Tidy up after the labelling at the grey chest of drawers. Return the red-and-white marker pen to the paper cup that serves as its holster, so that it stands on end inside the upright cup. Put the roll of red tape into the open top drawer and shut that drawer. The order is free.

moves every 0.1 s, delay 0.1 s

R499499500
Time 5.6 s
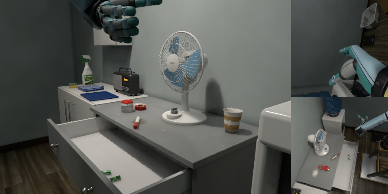C512 R499478366587497452456536418096t515488623i521606624m504606625r487607622l472604602e413416363

Rm500498500
Ri498500500m500481499r500489501l500498501
Ri496500500m500456485r500458494l502476507
R499499499i495500500m502446462r502437467l506446496
Rm502461457r503452448l507440467
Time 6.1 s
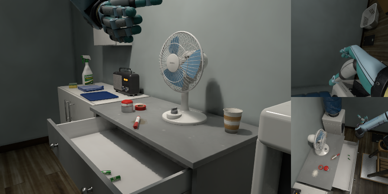C512 R499478366587497452456536418090t515488623i519605624m504581622r487588622l472596606e413416363

Ri498500500m502485471l504464455
Rm501496488l501491467
Rm500499494l500501488
Rm500500496r500501495l501501494
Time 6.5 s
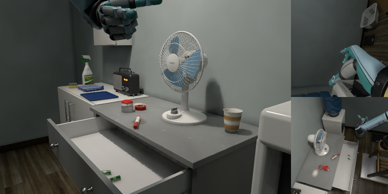C512 R499478366587497452456536418071t515488623i515605624m506544579r490540571l478538565e413416363

R500500507503500500500t500503501i500496501
R500502518508500499500t500505501r500500497
R501504532514499498500i500496501
R501505545520499498500t500504501i500496501
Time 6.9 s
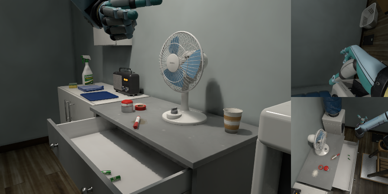C512 R499478368587498451456538419067t515491624i515602625m506544575r490540566l479539560e413416363

R502506554523499498500t500504501i500494501m500500499
R502507558525500498500t500508502i500490502m500500497r500500498l500501498
R503507560526501498500t500501500i500499500m500500499r499500500l500501500
R502507561527501498500t500503500i500498500m500500499r500500499l500500499
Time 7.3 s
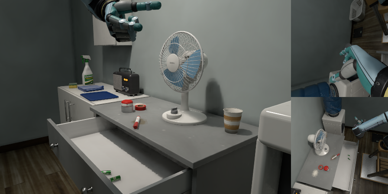C512 R500480383588506452457557430057t515497625i515594626m506544573r490540566l479539559e414417367

R503507561527502498500t500504500i500496500m500500497r500500497l500500497
R502507561527502498500t500498499i500504499m500500502r500500501l500500501
R503507561526503498500l500500502
R503507560526504498500m500500503r500500502l500500502
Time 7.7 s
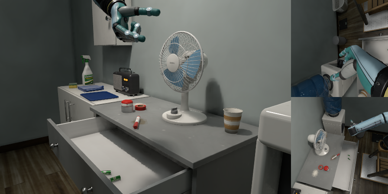C512 R501483402587518454458575450053t515500625i515592626m506544572r490540564l479539557e416419373

R503508561526504498500t500498500
R502508560526505499500
R502509560526505499500
R502510559526505499500
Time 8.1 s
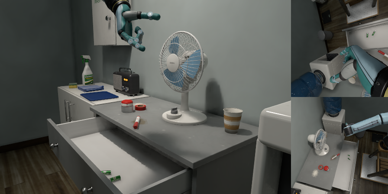C512 R502487422585529456458587475060t515495625i515598625m506544575r490540566l478539559e419421380

R501512559526505499500
R501514559527505500500
R500515558527505501500
R500517558527505501500
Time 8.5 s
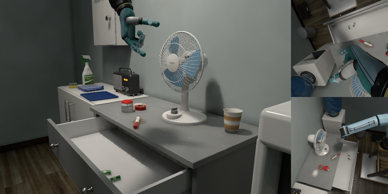C512 R503491441583540461458590503060t515495625i515598625m506544575r490540566l478539559e422425386

R499520557526506502500
R499522557526506502500
R498525556526506503500
R497527556526505504500
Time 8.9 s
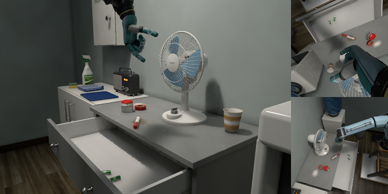C512 R502498460580552468457585531060t515495625i515598625m506544575r490540566l478539559e426428392

R496530556526505505500
R495533556526505506500
R493536556526505507500
R493540555525505508500e514517518
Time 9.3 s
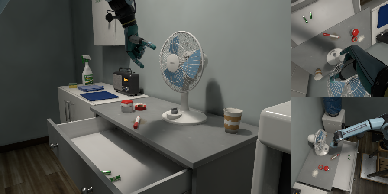C512 R501507478575563479456571555060t515495625i515598625m506544575r490540566l478539559e429432397

R492543554524504509500e517520519
R492546554523504511500e521523520
R491548553522504512500
R491550552521504513500
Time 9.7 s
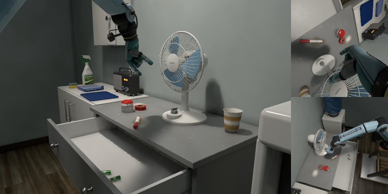C512 R499521497568573493454550574060t515495625i515598625m506544575r490540566l478539559e434438403

R491552551519504514500
R490553550517505515500
R490553550515505516500
R490552550514506516500
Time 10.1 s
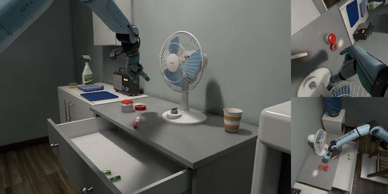C512 R495537514556583506452526584060t515495625i515598625m506544575r490540566l478539559e444449410

R491549547512505515500
R492544542509505514500
R493536534506504512500
R495526525504504509500
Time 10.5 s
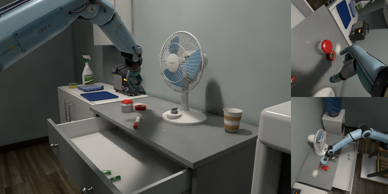C512 R492553530542589514455507589060t515495625i515598625m506544575r490540566l478539559e453465418

R496516516503502505500
hold
hold
R500500500
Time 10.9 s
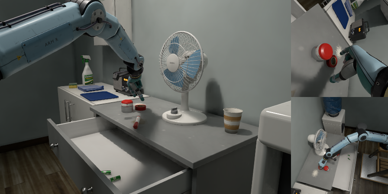C512 R490560537536592516457501590060t515495625i515598625m506544575r490540566l478539559e455474423

hold
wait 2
R499499499
R499500501
R499503509
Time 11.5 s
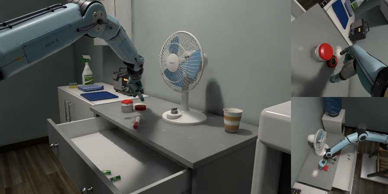C512 R490561537536592517457500590060t515495625i515598625m506544575r490540566l478539559e456475423

R499509516500499501500
R502520518
R505528515
R505531509
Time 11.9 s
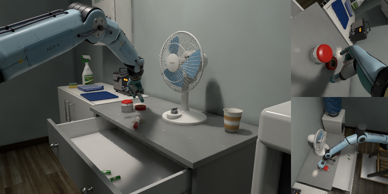C512 R490563541535592517457500590060t515495625i515598625m506544575r490540566l478539559e455480426

R503529505
R501522502
R500516500
hold
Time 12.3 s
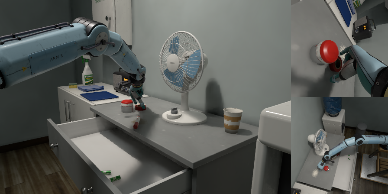C512 R492573544534592517457500590060t515495625i515598625m506544575r490540566l478539559e456489429

R499504499
hold
hold
hold
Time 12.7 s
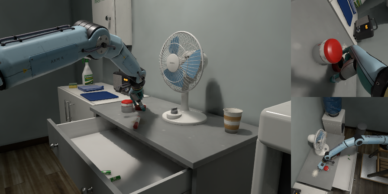C512 R492575544535592517457500590060t515495625i515598625m506544575r490540566l478539559e457491429

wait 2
R500498499
R499497499
hold
R499497499
hold
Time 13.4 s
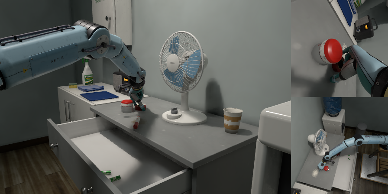C512 R492575543535592517457500590060t515495625i515598625m506544575r490540566l478539559e457490429

hold
Rt500501500i500497500
Rt500504500i500494500
hold
Rt500504500i500495500
Rt500503500i500494500
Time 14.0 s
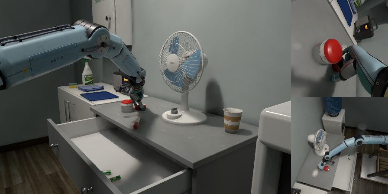C512 R492575543535592517457500590054t515499625i515592625m506544575r490540566l478539559e457490429

Rt500504500i500494500
Ri500494500
Rt500503500i500494500
Rt500503500i500495500
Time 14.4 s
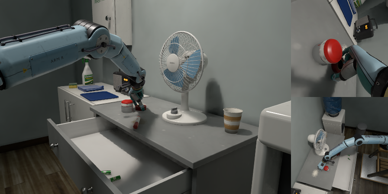C512 R492575543535592517457500590046t515503625i515585625m506544575r490540566l478539559e457490429

Rt500503500i500495500
Rt500503500i500495500
Rt500503500i500495500
Rt500503500i500495500
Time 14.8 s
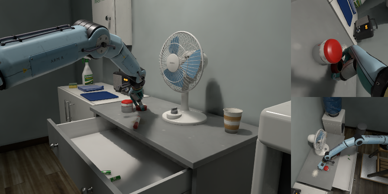C512 R492575543535592517457500590040t515506625i515579625m506544575r490540566l478539559e457490429

Rt500499500i500499500
Rt500511499i501489498m500500498r500501499l501500499
Rt501523498i502479496m500500497r500500497l501500497
Rt502530496i503473493m500500497
Rm500500497r500500497l501500497
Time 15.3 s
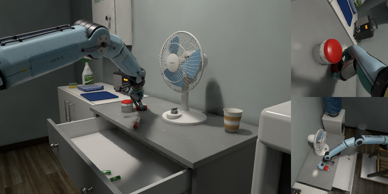C512 R492575543535592517457500590035t516509625i516575625m506544572r490540564l479539557e457490429

Rt501531495i503471492m500500497r500500497
Rm500500497r500500497l500500498
Rm500500497r500500497l500500498
Rt502531494m500500497l500500498
Rm500500497r500501497l500501498
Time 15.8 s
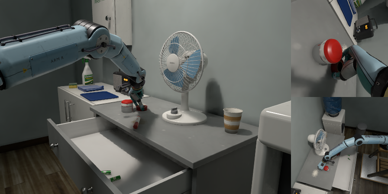C512 R492575543535592517457500590035t515509625i515574625m506544567r490540559l479539554e457490429

R500496499
R500488499500499499500i504471491m500500497l500501499
R500477499t502530495m500501498r499501499l500501499
R499465499
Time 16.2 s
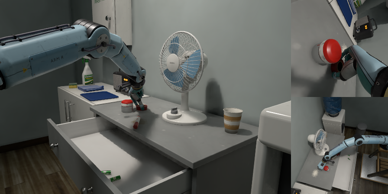C512 R492574543535592517456500590034t515510624i516575626m506544564r490541557l479541552e457490429

R497458498
R496458498r500502499
R496462498
R497471498
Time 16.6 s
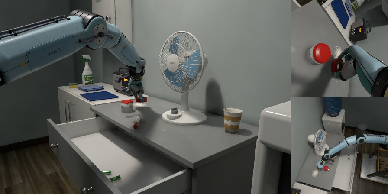C512 R491562543535592517456500590035t515510625i516575625m506545563r490542556l478541551e455483427

R498479498
R498487498
hold
hold
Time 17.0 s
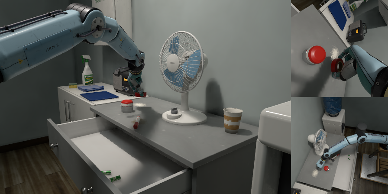C512 R491556543535592517456500590035t515510625i516575625m506545563r490543556l478541551e454479426

hold
R498497498
R491489494500498500500
R481480487500495500500
R467472477500490500500e498459477
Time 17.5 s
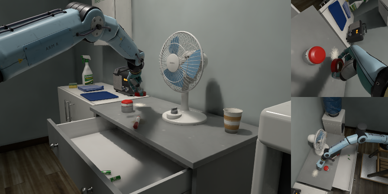C512 R490555542535592517455500590035t515510625i516575625m506545563r490543556l478541551e454477426

R456471467500485500500t503530494l500501500e500451467
R447479458500481500500
R444489452500478500500
R442501449500476500500
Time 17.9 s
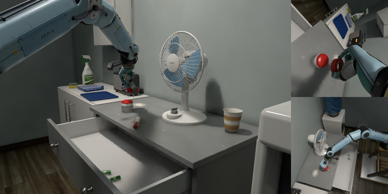C512 R478547534533592522444500583035t516510624i516575625m506545563r490543556l478542551e454464417

R443509448500474500500
R443516449500473500500
R444520451501473500500
R444525455500473500500
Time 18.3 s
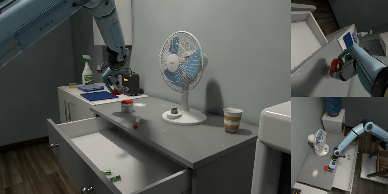C512 R460549519526592530424501565035t516510624i516575625m506545563r490543556l478542551e460456404

R445531461500473501500
R449542470499475501500e520524502
R456553478499478501500e519534512
R466563486499483501500e517542520
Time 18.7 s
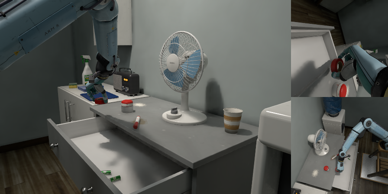C512 R443558507517592537409500541035t516510624i516575625m506545563r490543556l478542551e467459399

R476569491500488501500
R486573495
R493575497
R497573498500499500500
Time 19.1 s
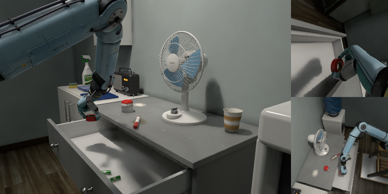C512 R434579503510592538404500526035t516510624i516575625m506545563r490543556l478542551e473473406

R498569498
R499558499
R498547499
R499534499
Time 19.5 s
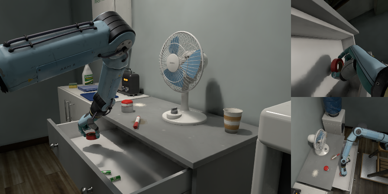C512 R433602503510592538403500525035t516510624i516575625m506545563r490543556l478542551e477490411

R499525499
hold
R500507500
hold
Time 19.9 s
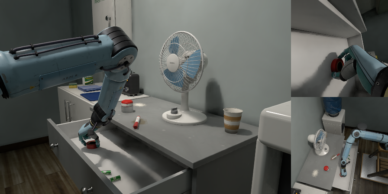C512 R433611503510592538403500525035t516510624i516575625m506545563r490543556l478542551e478499413

hold
Rt503531495
hold
Rt502523497i501478494
Rt500508500i500492499
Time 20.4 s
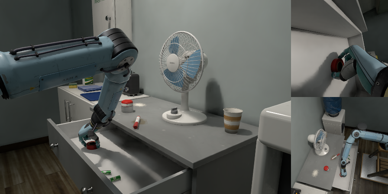C512 R433612503510592538403499525035t516509624i516574625m506545563r490543556l478542551e478499413

Rt499500500i501500500
Rt500499500i501501500
R500499499i501501500
hold
